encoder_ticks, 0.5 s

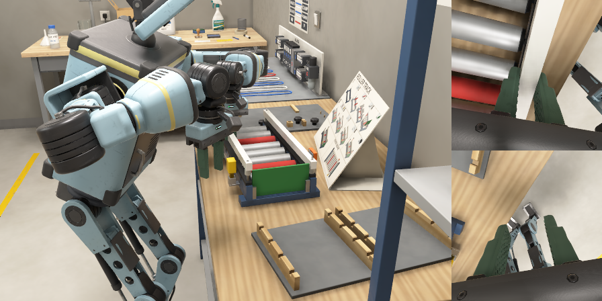R joints 135 72 -95 126 -74 100 80, 368 -330 221, 0 0 -100, -42 -91 0, 41. L joints 106 31 -81 133 90 -97 37, 318 96 129, 0 0 -100, -91 -42 0, 18. Torso joints 446. Base. Camera 616 -1236 682, -21 89 -41, 98 22 -2
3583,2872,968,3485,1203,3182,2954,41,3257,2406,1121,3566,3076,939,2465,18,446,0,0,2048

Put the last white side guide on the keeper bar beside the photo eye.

3583,2872,968,3485,1203,3181,2954,41,3236,2408,1101,3566,3041,949,2463,9,446,0,0,2048
